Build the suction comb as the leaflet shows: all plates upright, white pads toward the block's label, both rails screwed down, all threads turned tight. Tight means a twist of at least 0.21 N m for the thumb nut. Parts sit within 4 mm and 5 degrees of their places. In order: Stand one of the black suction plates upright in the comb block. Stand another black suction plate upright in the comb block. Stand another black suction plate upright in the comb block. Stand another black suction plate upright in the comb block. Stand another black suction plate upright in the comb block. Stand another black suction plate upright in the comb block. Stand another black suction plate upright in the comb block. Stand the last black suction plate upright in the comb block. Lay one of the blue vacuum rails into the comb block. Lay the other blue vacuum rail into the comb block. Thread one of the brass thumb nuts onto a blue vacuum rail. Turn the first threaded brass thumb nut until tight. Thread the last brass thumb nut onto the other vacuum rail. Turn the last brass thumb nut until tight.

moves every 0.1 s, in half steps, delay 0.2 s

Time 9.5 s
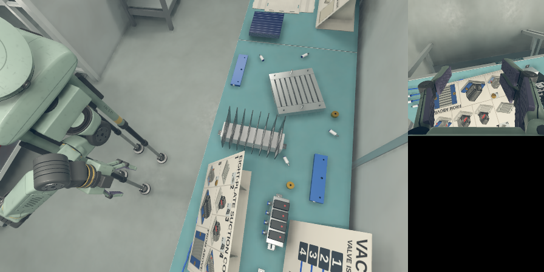C567 R412669285524596513535479591077e326662262

R506458508523492469460
R503460505523492469462
R498462501524492471500
R495464498527492472500e493550494
R491466495527492472500
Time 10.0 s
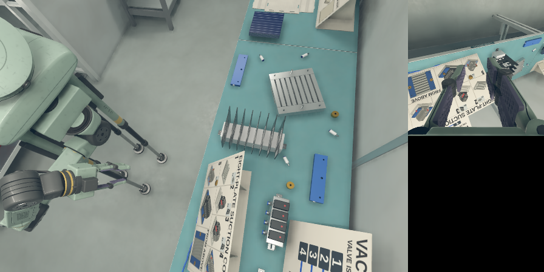C567 R414657286547582534519453586032e326674259

R487466491528494474500
R485468487526494475500
R482472484528492476500
R481478482528492476500
R479482479531492477500e499562503
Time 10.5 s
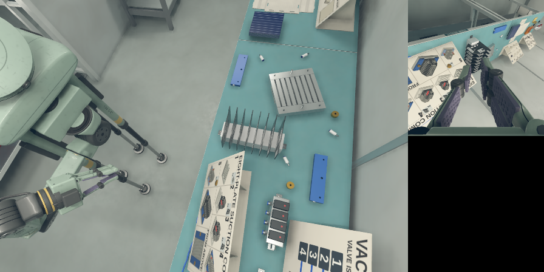C567 R410648284561557555499431573016e325689257

R477486475531494477500
R476490472530494479500
R474494468530492479500
R474500464533492480500
R472504460534492482500
